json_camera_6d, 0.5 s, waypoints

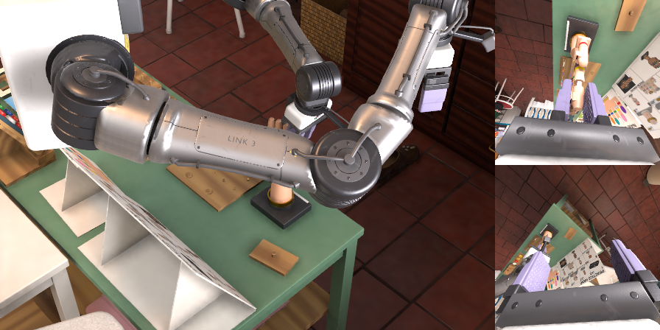R 302 -138 1275, 2 72 69, 14 69 -71, 94. L 114 -71 1617, -16 56 81, -72 50 -49, 21. Camera 1350, -2 -72 -69
{"right": {"position": [0.302, -0.138, 1.275], "rotation": [0.989, -0.111, 0.093, 0.144, 0.686, -0.714], "gripper": 0.094}, "left": {"position": [0.114, -0.071, 1.617], "rotation": [0.677, 0.661, -0.324, -0.717, 0.495, -0.490], "gripper": 0.021}}

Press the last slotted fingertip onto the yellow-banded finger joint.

{"right": {"position": [0.302, -0.138, 1.275], "rotation": [0.990, -0.109, 0.091, 0.141, 0.686, -0.714], "gripper": 0.094}, "left": {"position": [0.115, -0.065, 1.622], "rotation": [0.678, 0.660, -0.323, -0.716, 0.496, -0.491], "gripper": 0.000}}
